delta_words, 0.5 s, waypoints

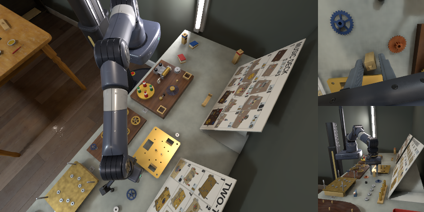R -162 690 34, 0 100 0, -91 0 42, 33. Base. Camera 720, -7 90 42, 100 8 0

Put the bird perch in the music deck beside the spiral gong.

R away 1 tipaway 0 close 23 B500500500
